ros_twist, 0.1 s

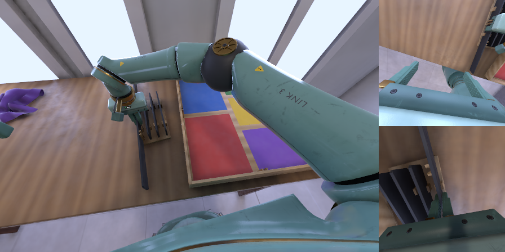R 541 106 42, 0 0 -100, -5 100 0, 6. L 380 313 276, 0 0 -100, 0 -100 0, 110. Base. Head -14 55. Camera 195 -17 450, 55 -14 -82, -24 -97 0

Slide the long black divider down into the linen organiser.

right_twist: {linear: {x: 0.000, y: 0.000, z: 0.020}, angular: {x: 0.00, y: 0.00, z: 0.00}}
right_gripper: {position: 0.000}
left_twist: {linear: {x: 0.000, y: 0.000, z: 0.000}, angular: {x: 0.00, y: 0.00, z: 0.00}}
left_gripper: {position: 0.110}
cmd_vel: {linear: {x: 0.000, y: 0.000}, angular: {z: 0.00}}
head: {pan: 0.00, tilt: 0.00}
